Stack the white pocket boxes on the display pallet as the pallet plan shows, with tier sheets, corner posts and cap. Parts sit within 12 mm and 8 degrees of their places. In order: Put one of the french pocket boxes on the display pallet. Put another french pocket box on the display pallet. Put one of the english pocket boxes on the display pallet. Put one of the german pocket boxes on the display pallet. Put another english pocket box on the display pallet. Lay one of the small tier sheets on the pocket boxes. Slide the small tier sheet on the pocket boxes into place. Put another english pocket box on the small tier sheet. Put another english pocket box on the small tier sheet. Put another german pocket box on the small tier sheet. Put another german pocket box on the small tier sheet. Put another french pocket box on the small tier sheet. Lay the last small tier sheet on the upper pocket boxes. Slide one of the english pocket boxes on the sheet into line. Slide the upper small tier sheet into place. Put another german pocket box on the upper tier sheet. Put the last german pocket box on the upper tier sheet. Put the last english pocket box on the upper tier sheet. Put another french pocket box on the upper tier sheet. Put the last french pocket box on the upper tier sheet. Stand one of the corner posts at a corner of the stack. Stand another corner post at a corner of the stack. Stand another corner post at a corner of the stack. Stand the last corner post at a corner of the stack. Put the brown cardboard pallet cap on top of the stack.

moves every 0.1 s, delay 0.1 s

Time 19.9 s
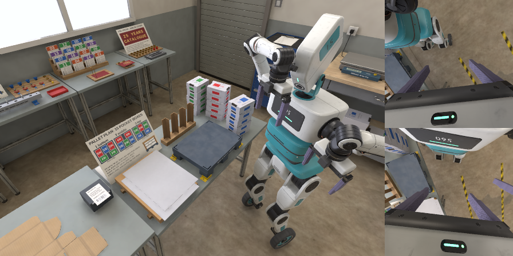C539 R584647448500600500539500408128e577595521 L625679390512596525542518411128e690628361

L517506547534494484500e496517491
L515497549538491481500e495518491
L510487547540489479500e496520491
L503477542542487478500e496523491
L494469533544485476500e498526491
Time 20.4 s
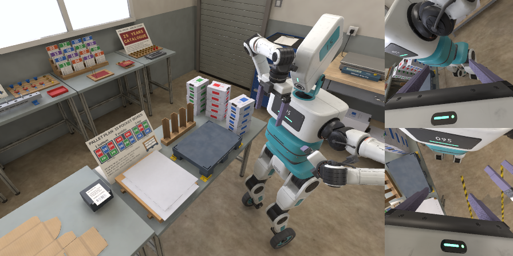C539 R584647447500600500539500408128e577595521 L633681413530559575561549438128e687637356

L484465520545482473500e499526493
L473467506544480471500e500525495
L463475491543478469500
L456488477542477467500
L453505465541476465500
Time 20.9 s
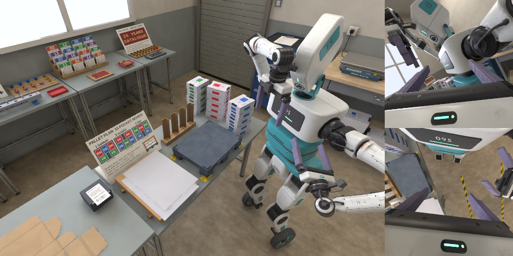C539 R584647447500600500539500408128e577595521 L622664423499462593596526511128e687651352

L455524457539477464500
L461543455536478464500
L470560457533478463500
L482573462530480463500
L495580469528482465500
